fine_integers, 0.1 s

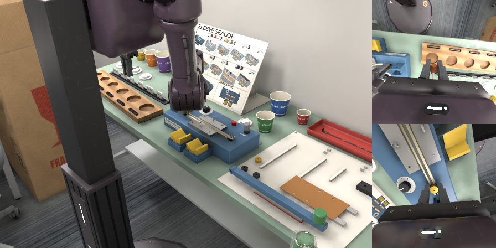R 337 70 82, 0 -1 -100, -93 36 0, 21. L 248 295 198, 0 0 -100, 5 100 0, 17. Base. Camera -479 -870 779, 56 65 -52, 73 -68 -6
33704,7000,8204,17722,-25907,102,2096,24828,29501,19802,-849,-31368,68,1667,0,0,0

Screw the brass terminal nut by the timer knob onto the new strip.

33582,7083,8240,13749,-28207,28,0,24849,29501,19802,-850,-31369,77,2,4,5,1
